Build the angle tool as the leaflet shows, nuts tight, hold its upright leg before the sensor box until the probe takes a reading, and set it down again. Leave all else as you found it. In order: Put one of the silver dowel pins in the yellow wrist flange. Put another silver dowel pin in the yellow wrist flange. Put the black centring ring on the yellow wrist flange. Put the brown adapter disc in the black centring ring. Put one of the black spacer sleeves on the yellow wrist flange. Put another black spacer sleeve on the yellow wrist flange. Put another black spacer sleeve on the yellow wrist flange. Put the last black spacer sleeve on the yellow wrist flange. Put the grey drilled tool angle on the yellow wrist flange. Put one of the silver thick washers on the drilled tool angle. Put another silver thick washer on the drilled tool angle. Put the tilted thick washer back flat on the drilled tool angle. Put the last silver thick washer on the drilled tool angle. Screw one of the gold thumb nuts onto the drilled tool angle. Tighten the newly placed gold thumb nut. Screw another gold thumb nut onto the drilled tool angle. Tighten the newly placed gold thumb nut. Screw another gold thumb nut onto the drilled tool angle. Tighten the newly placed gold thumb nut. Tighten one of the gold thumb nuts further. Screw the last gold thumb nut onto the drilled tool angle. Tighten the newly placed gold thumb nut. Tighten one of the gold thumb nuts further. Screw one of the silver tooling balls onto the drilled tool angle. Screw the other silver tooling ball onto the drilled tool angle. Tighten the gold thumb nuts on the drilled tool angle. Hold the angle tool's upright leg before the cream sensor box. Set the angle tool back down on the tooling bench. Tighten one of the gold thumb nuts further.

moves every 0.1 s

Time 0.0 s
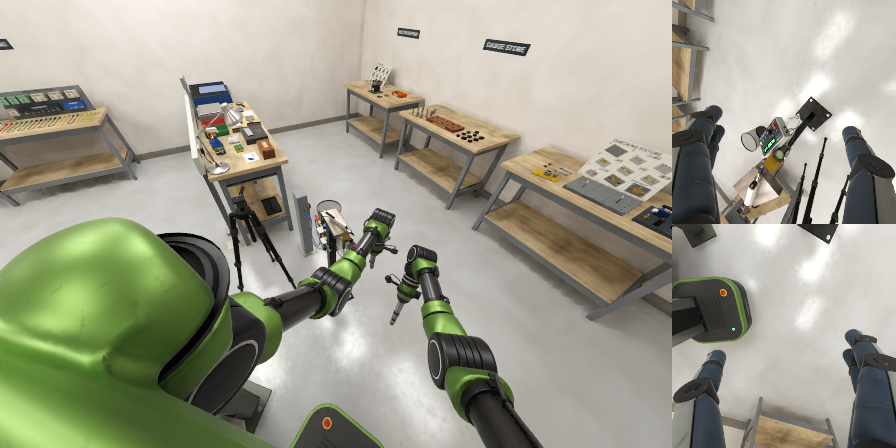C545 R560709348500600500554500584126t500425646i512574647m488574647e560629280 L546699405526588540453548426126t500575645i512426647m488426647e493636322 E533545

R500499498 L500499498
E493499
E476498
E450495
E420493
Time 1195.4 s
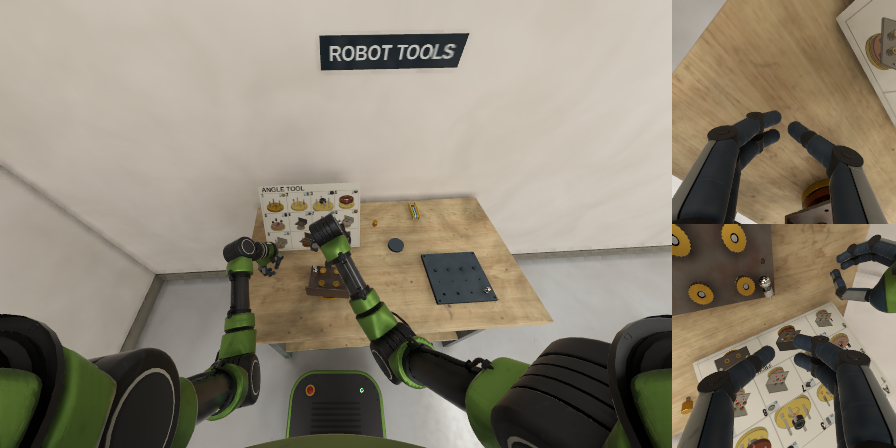C551 R485678362460585535409458497020t500481646i512518646m488518646e535652273 L435708356500600500567500574007t500513646i512489647m488489647e441657258 E500552

R492499492497479487500
R493499493497479487500
R494499493497480487500
R497499494498486490500
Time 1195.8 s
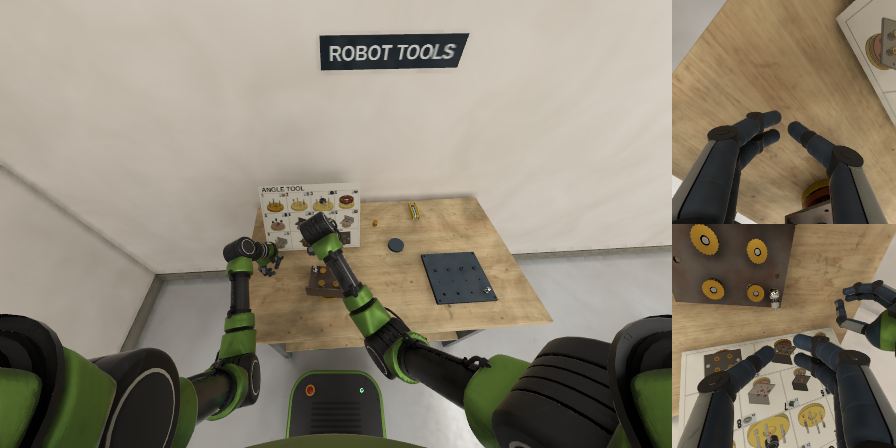C551 R482678360465590524407470479020t500481646i512518646m488518646e532650275 L435708356501600500567500574007t500513646i512489647m488489647e441657258 E500552

hold
hold
hold
hold
hold
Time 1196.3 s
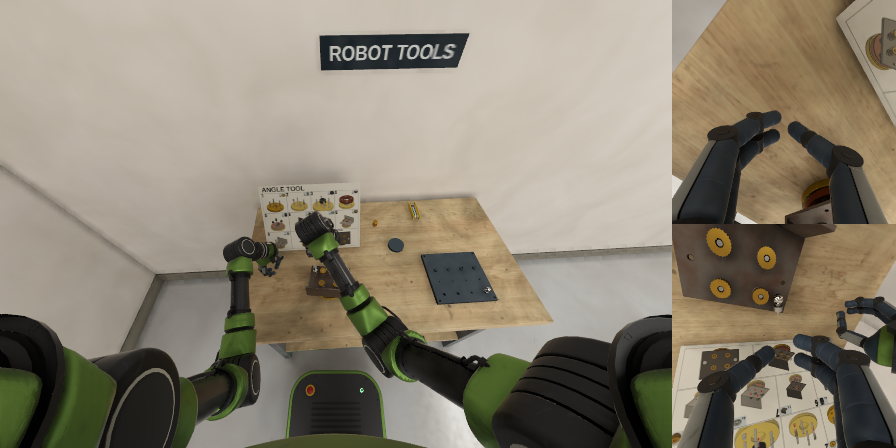C551 R482678359469593520407476471020t500481646i512518646m488518646e531650276 L435708356501600500567500574007t500513646i512489647m488489647e441657258 E500552

hold
R499499497498494496500
R498498495497487492500
R497496494496482488500
R497495494496480486500
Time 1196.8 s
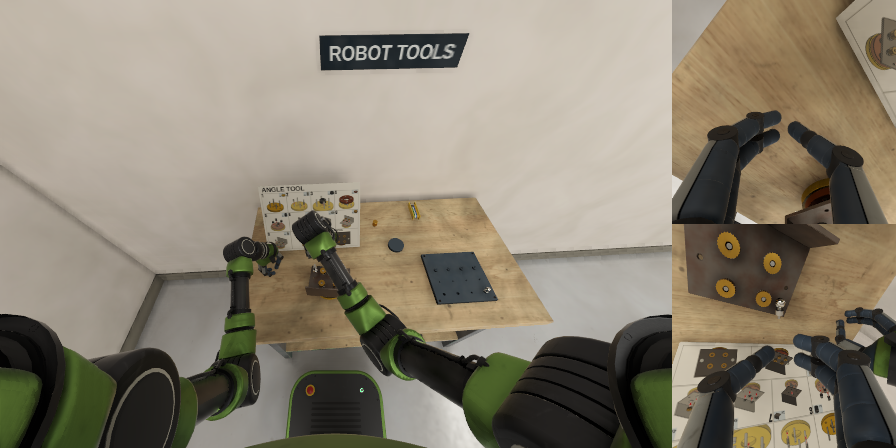C551 R481678357474595515410481462020t500481646i512518646m488518646e529649277 L435708356501600500567500574007t500513646i512489647m488489647e441657258 E500552

R498494494495480485500
R499495494495481485500
R500497494495481485500
R500501496495482486500
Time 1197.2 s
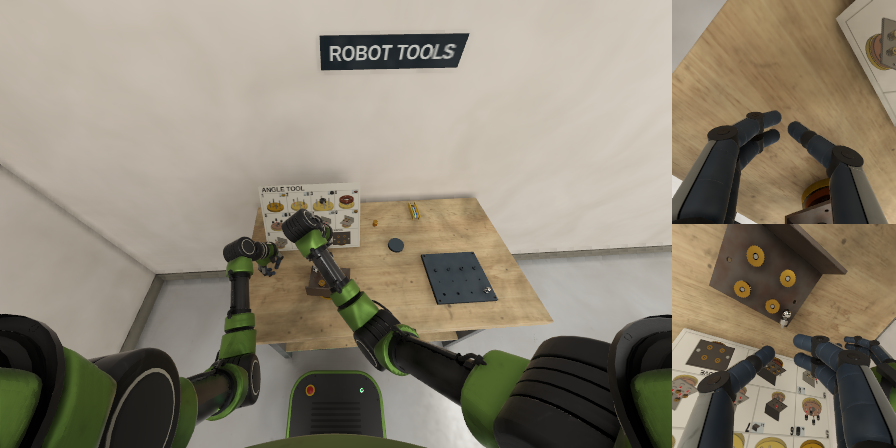C551 R481677356488599505417493444020t500481646i512518646m488518646e525647279 L435708356501600500567500574007t500513646i512489647m488489647e441657258 E500552

R498513496496485488500
R496525497497489491500
R494536497498493494500
R494540497
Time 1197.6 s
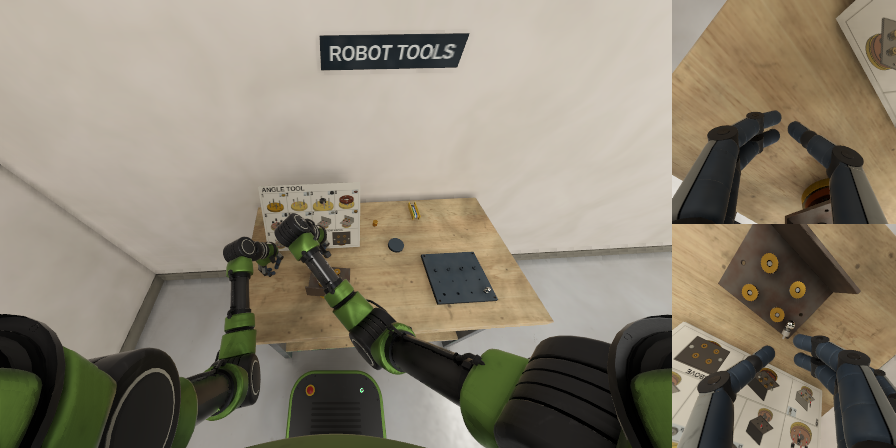C551 R480683355499600500426499433020t500481646i512518646m488518646e523646279 L435708356501600500567500574007t500513646i512489647m488489647e441657258 E500552

R494535497
R495527496
R497516497
R499508498
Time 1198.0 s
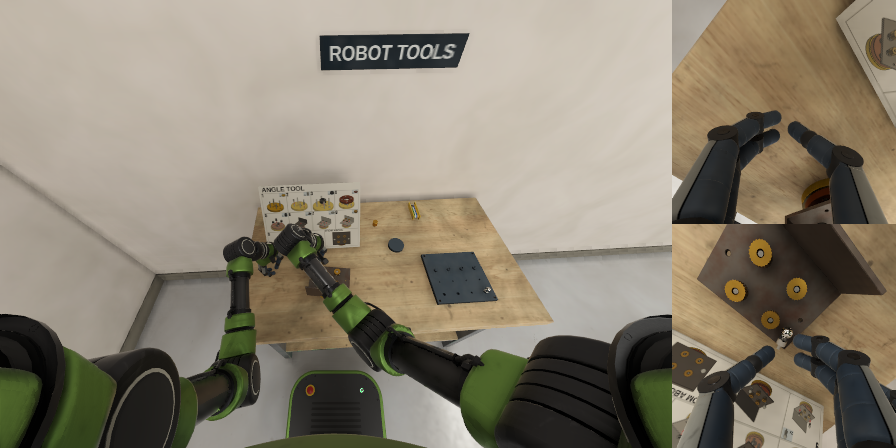C551 R478692354500600499427500432020t500481646i512518646m488518646e523646278 L435708356501600500567500574007t500513646i512489647m488489647e441657258 E500552

hold
hold
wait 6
R502499499
hold
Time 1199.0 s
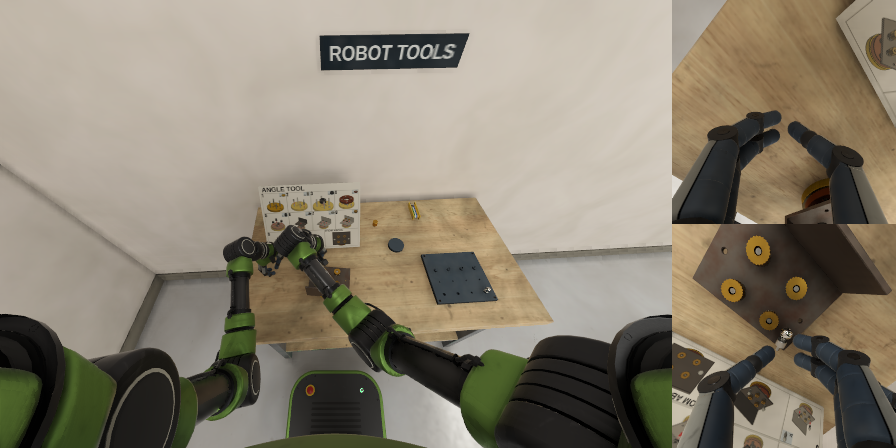C551 R478694354500600500427500432020t500481646i512518646m488518646e523646278 L435708356501600500567500574007t500513646i512489647m488489647e441657258 E500552

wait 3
R500500498
R500501498
R500504498
R501506499500499500500
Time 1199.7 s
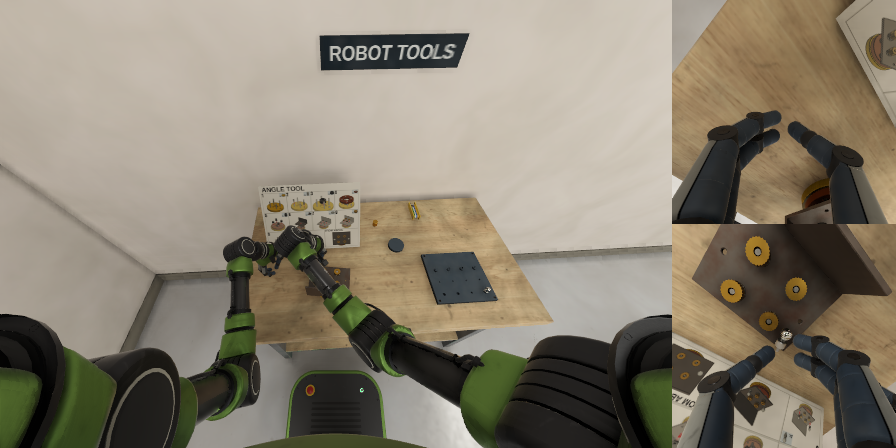C551 R478694354500600500427500432020t500481646i512518646m488518646e523646278 L435708356501600500567500574007t500513646i512489647m488489647e441657258 E500552

R501508499
R501509499500498500500
R501510499
R501510499
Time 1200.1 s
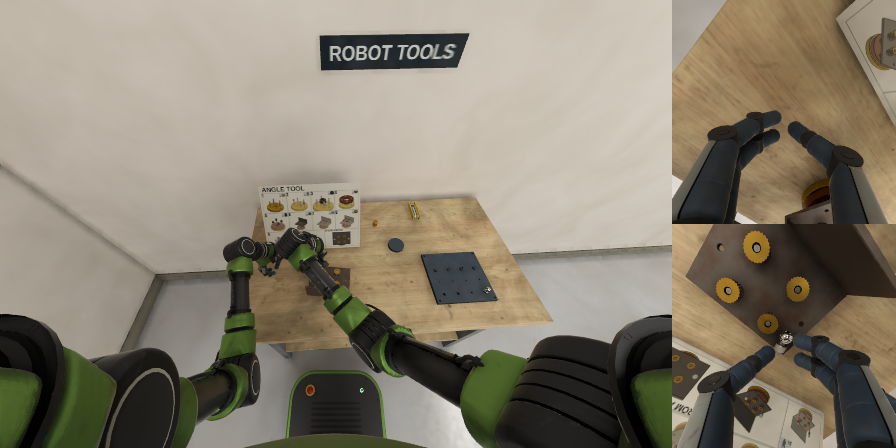C551 R478697354500600499428500431020t500481646i512518646m488518646e523646278 L435708356501600500567500574007t500513646i512489647m488489647e441657258 E500552

R501511499501499500500
R501512498
R501511498
R501510498
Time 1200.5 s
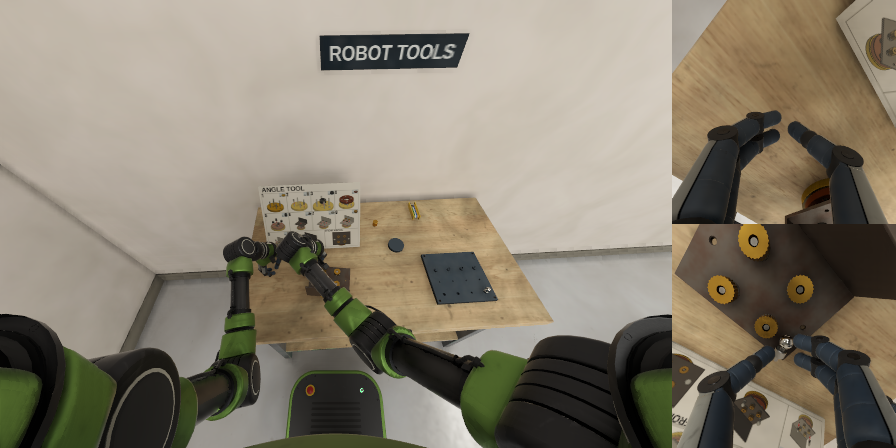C551 R478701354500600500428500430020t500481646i512518646m488518646e523647277 L435708356501600500567500574007t500513646i512489647m488489647e441657258 E500552

R501507498
hold
R501502499
hold
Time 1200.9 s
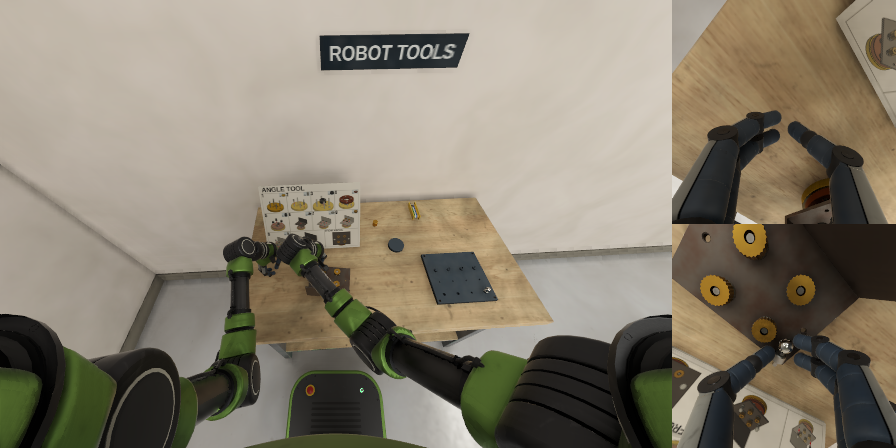C551 R478703354500600500428500430020t500481646i512518646m488518646e523647277 L435708356501600500567500574007t500513646i512489647m488489647e441657258 E500552

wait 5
R501500498
hold
R501502498
R502503498
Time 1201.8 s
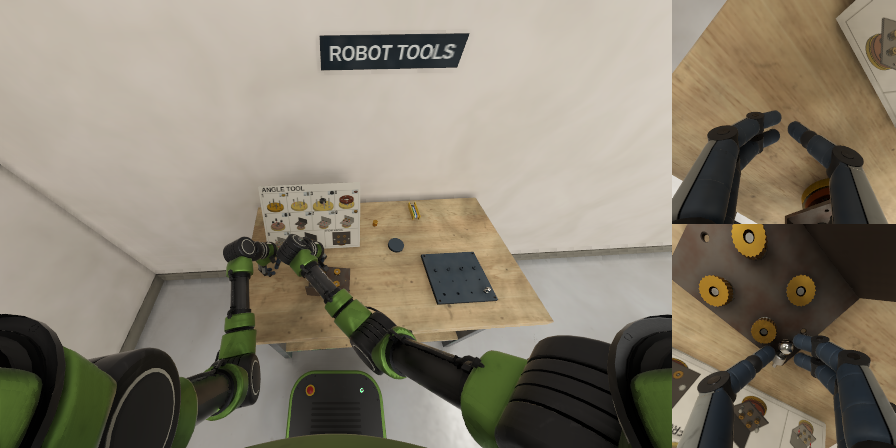C551 R478703353500600500428500430020t500481646i512518646m488518646e524647277 L435708356501600500567500574007t500513646i512489647m488489647e441657258 E500552

R502504498
R502503498
R501502498
hold
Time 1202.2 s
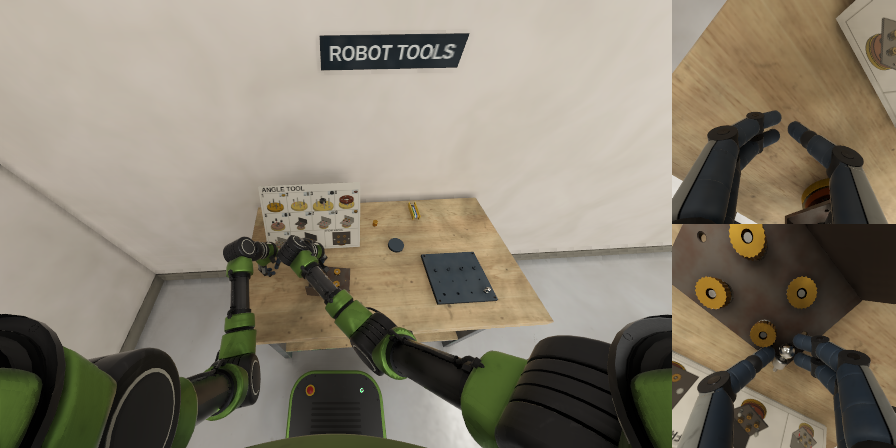C551 R478705353500600500428500430020t500481646i512518646m488518646e524647277 L435708356501600500567500574007t500513646i512489647m488489647e441657258 E500552

hold
hold
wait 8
R500499500
hold
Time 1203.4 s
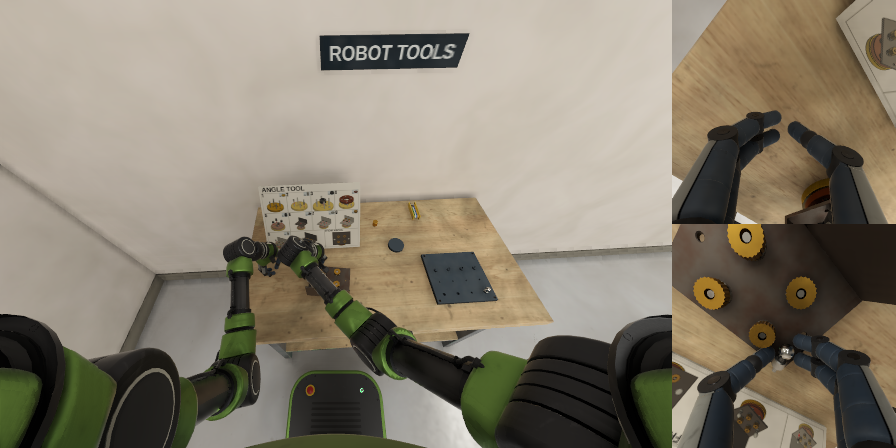C551 R478705353500600500428500430020t500481646i512518646m488518646e524647277 L435708356501600500567500574007t500513646i512489647m488489647e441657258 E500552

R500499501
R500499501
hold
hold
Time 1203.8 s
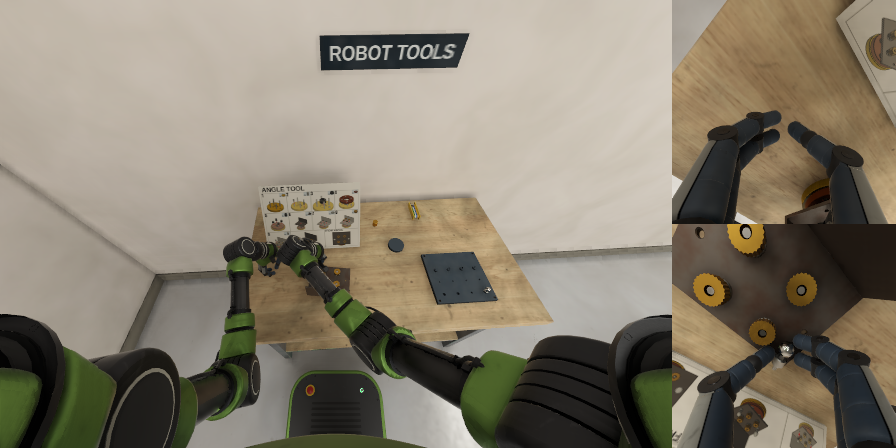C551 R478705354500600500428500430020t500481646i512518646m488518646e523647277 L435708356501600500567500574007t500513646i512489647m488489647e441657258 E500552

hold
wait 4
Rt500505500i500495500m500496500
hold
Rt500505500i500495500m500496500
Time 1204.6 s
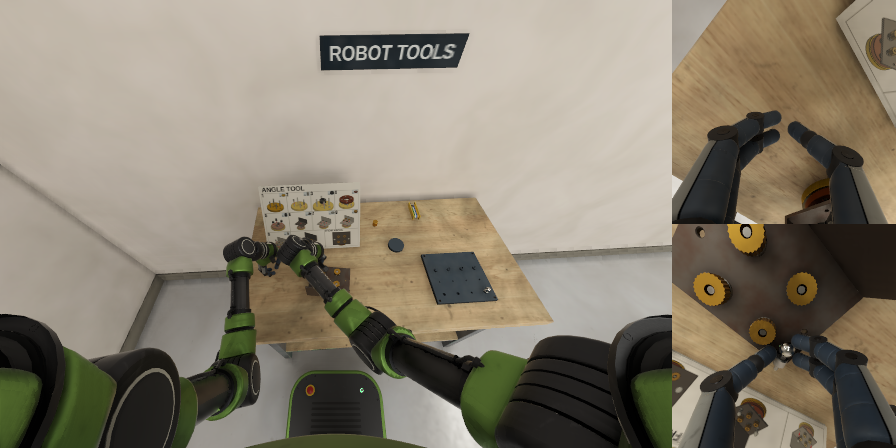C551 R478705354500600500428500430016t500483646i512517647m488516646e523647277 L435708356501600500567500574007t500513646i512489647m488489647e441657258 E500552

Rt500502500i500499500m500499500
Rt500505498i500497499m500497499
Rt500502500i500499500m500499500
Rt500504498i500496499m500497499
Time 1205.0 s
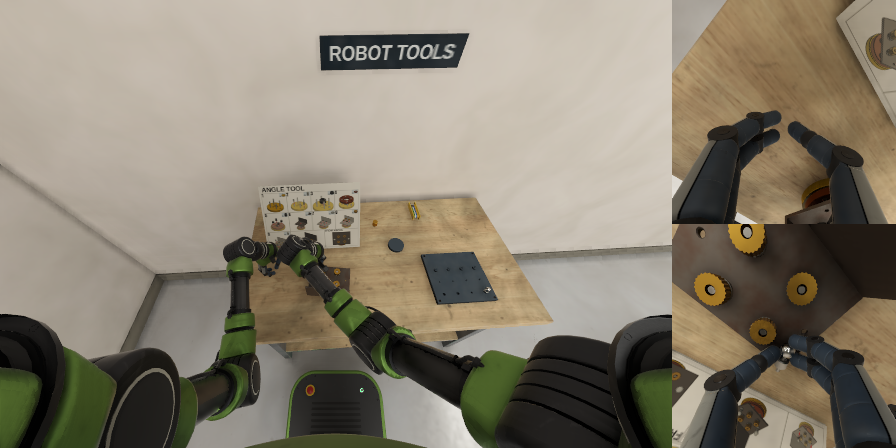C551 R478705354500600500428500430009t500488645i512514646m488514646e523647277 L435708356501600500567500574007t500513646i512489647m488489647e441657258 E500552

Ri500497499
Rt500501500i500499500m500500501
Rt500503500i500498500m500498500
hold
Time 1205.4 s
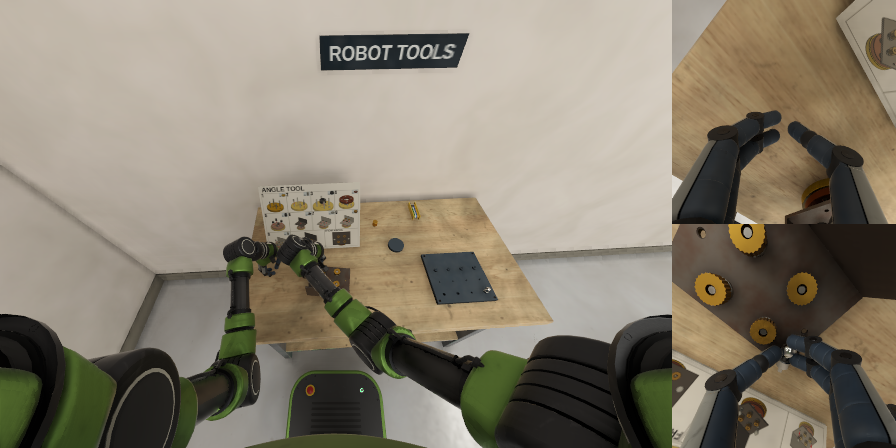C551 R478704354500600500428500430006t500489645i512512646m488513647e523647277 L435708356501600500567500574007t500513646i512489647m488489647e441657258 E500552

Ri500498499
Rt500501499
hold
Rt500499500
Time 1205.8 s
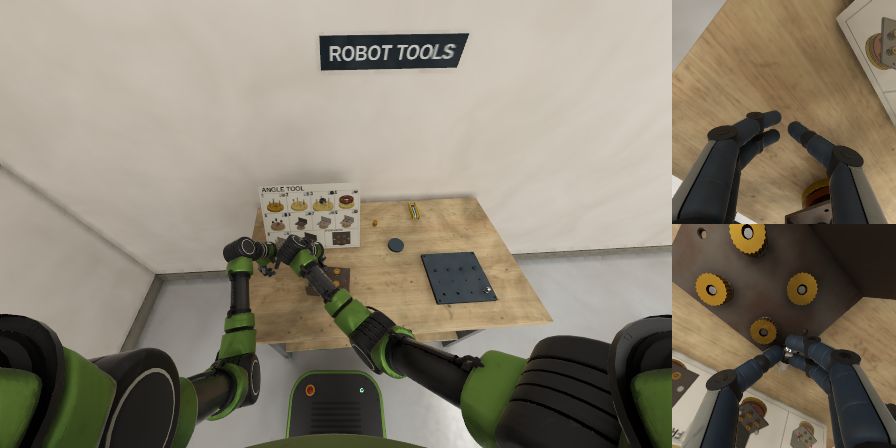C551 R478704354500600500428500430003t500490644i512510646m488512646e523647277 L435708356501600500567500574007t500513646i512489647m488489647e441657258 E500552

Rt500500501
L501499499
Rt500501500
hold
